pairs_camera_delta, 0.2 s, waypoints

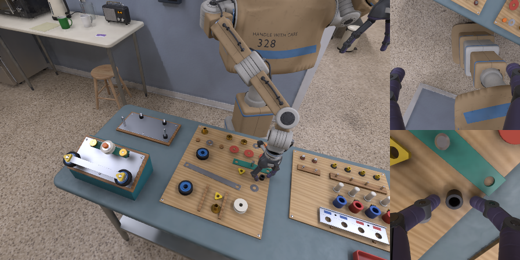R 279 192 864, 0 70 71, 96 -20 20, 37, tips 0 -27 146, 0 27 147. L 576 -279 717, 0 70 71, -99 8 -8, 126, tips 0 75 146, 0 -74 147. Base. Camera 1653, 0 -70 -71

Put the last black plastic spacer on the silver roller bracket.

R: position x=+0 y=+0 z=+0 rotation rx=-0.1 ry=+0.1 rz=+0.0 grip=-10 thumb thumb_x=+0 thumb_y=+5 thumb_z=+0 index index_x=+0 index_y=-6 index_z=+0 | L: position x=+0 y=+0 z=+0 rotation rx=+0.0 ry=+0.1 rz=-0.1
